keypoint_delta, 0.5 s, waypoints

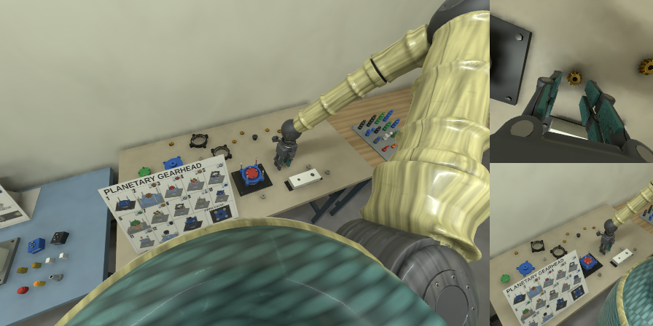R 191 750 553, 0 100 0, 90 0 44, 42. Base. Head -21 53. Camera 788, 0 80 60, 100 0 0

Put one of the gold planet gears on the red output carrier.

R501516499499500502501500499 B500500500
